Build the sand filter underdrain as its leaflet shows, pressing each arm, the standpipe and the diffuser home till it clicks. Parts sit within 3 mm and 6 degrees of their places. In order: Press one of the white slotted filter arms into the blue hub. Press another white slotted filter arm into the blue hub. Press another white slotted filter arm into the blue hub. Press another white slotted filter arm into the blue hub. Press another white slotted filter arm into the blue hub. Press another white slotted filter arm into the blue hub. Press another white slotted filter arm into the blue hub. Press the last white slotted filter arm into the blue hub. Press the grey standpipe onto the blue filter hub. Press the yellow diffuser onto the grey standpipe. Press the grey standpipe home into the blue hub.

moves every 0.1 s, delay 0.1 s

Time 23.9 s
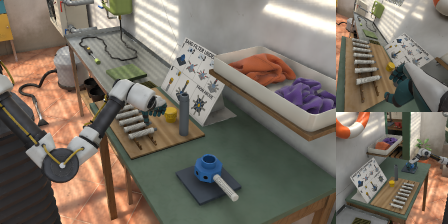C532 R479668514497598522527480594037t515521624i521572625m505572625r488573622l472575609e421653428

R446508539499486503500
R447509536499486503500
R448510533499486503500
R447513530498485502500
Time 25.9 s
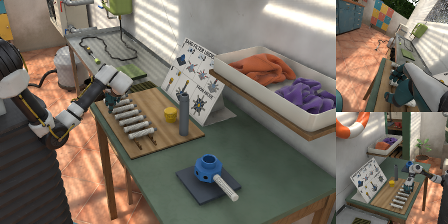C532 R434686565479597509472485595037t515521624i521572625m505572625r488573622l472575609e394668490

B545518542
B542517539
B537515534
B529512528
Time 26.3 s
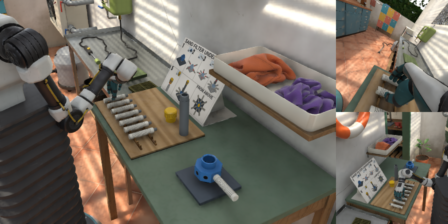C532 R432686594478597506461486591037t515521624i521572625m505572625r488573622l472575609e402668513

B520508520
B510504510
hold
hold
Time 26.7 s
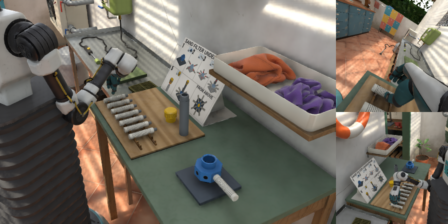C532 R429686605478597505456486589037t515521624i521572625m505572625r488573622l472575609e404668525

hold
hold
hold
hold
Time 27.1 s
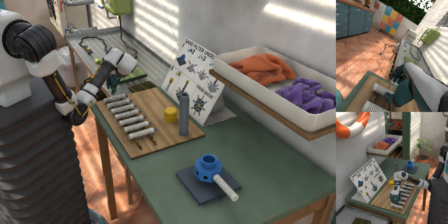C532 R430686604478597505457485589037t515521624i521572625m505572625r488573622l472575609e404668526

hold
hold
R499503499
R499507499
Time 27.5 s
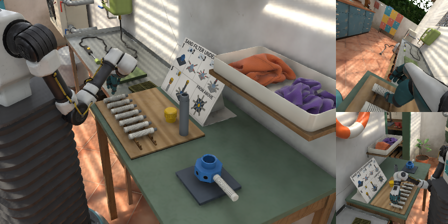C532 R430686604478597505457485589037t515521624i521572625m505572625r488573622l472575609e404668526

R499507499
hold
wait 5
R499499501
R500499501
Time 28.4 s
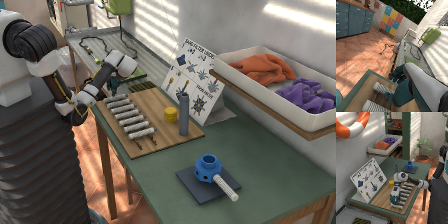C532 R430688604478597505457486589037t515521624i521572625m505572625r488573622l472575609e404668525

hold
hold
hold
R499510500500499500500
R500520500500498500500
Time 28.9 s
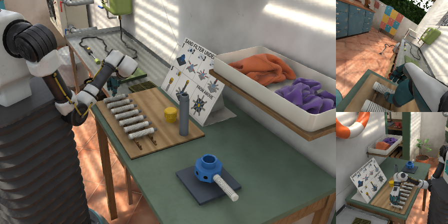C532 R430688604478597505457486589037t515521624i521572625m505572625r488573622l472575609e404668525

R499522500
R499517501
R498512502
R498508502
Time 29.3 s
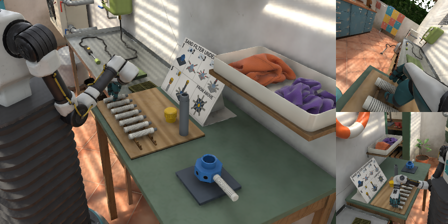C532 R430696604478597505455485588037t515521624i521572625m505572625r488573622l472575609e404669524

R498504501
hold
hold
Rt500504500i500496500m499495500r500495500l500495500
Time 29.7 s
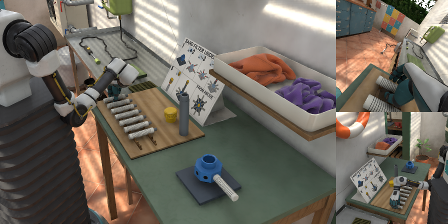C532 R430699605478597505455486588037t515521624i521572625m505572625r488573622l472575609e404669524

hold
Rt500504500i500496500m500495500r500495500l500495500
Rt500503500i500496500m500495500r500495500l500495500
Rt500503500i500496500m500495500r500495500l500495500
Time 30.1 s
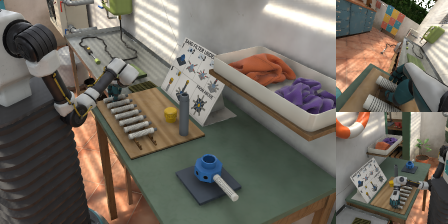C532 R430699605478597505455485588029t515525624i521569625m504568625r488568622l472570609e403669524

Rt500503500i500496500m500495500r500495500l500494500
Rt500503500i500496500m500495500r500495500l500494500
Rt500499500i500496500m500499500r500495500l501494500
R499498500i500495500r500499500l501494500
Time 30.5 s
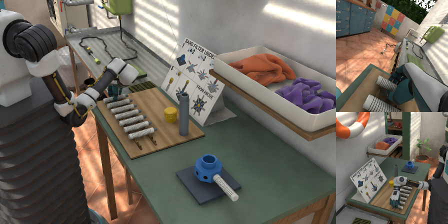C532 R430699605478597505455485588021t515527624i521564625m504562626r488562622l472563609e403669524

R499495500t500505499i500499499m500498499r500498499l500497500
R500491499t501515496i500496498m500495498r500497499
R499484499t502523494i500492497m500493498
R499480499t502524493i499490497r500496499
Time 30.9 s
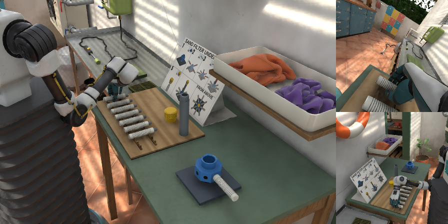C532 R430697605478597505455485588019t516528624i521562625m504562625r487561622l472559610e404669524

R498476500t501522493i499488496m501493497l501499499
R498477500m501492497r500496499
R499484501i500487496l500499500
Rt500521493
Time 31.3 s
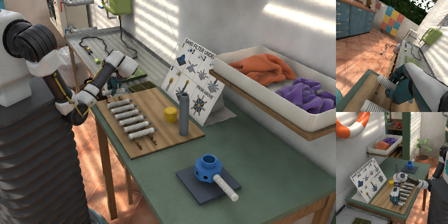C532 R430689605478597505455485588018t517530624i520563625m504561626r487560622l473558609e404668525

R499498500
hold
hold
R508488499500508500500t499521493r501496499
R519477497500517501500
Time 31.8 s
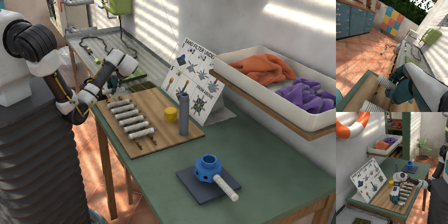C532 R430688605478597505455485588018t517529624i521563625m504561626r487560622l472558609e404668526

R532474492500525501500
R541479487500528502500
R542484482500528502500
R540488478501528501500t498521493
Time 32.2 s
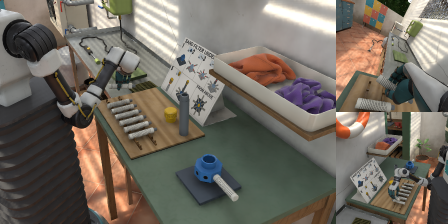C532 R442679602478597511484485598018t517529624i521563625m504561626r488559622l472558609e412669519

R534492473502528500500
R530495469502529499500
R525497466503529498500
R522498465503528497500
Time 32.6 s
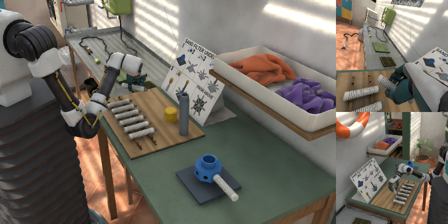C532 R457676592484596521524483596018t517529624i521563625m504561626r488560622l472558609e419669500

R519499464503528495500
R518499463503528494500
R517500461502528493500t497521493
R517500460501528493500
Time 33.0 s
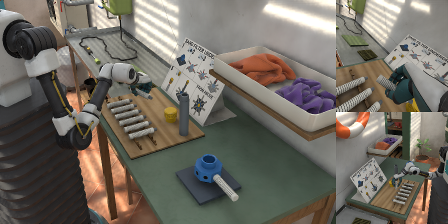C532 R466676577499596529558477578018t517529624i521563625m504561626r488559622l472558609e415668482

R519500458500528492500
R521499457499528492500
R524499456498528492500
R528499456497529492500
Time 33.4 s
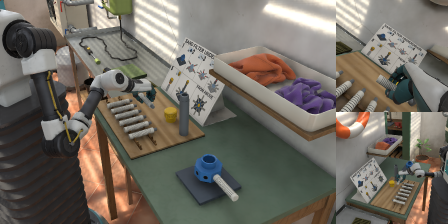C532 R475675560520594527580469551018t516529624i521563625m504561626r488560622l472558609e408665469

R532500455496529492500
R534499455496528493500
R538499455495527494500
R542498455495527495500
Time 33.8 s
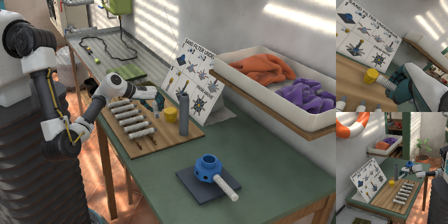C532 R487675541537592513590461519018t516529624i521562625m504561626r488560622l472558609e414659459

R545499456495526496500
R547499458496525498500
R549499460497523499500
R551499460498522500500
